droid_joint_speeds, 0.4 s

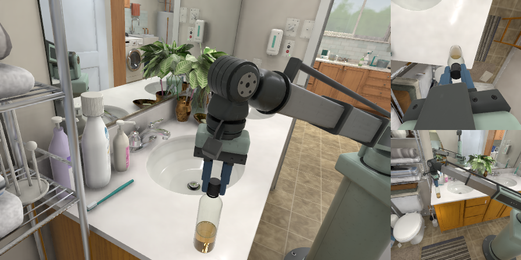R joints -12 107 219 219 0 -107 128, 931 180 177, 0 0 -100, -90 45 0, 25. Camera 1122 523 480, -33 -84 -43, -94 32 11

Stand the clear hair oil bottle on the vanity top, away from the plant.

[0.00, 0.00, 0.000, 0.000, 0.00, 0.00, 0.00, 0.37]
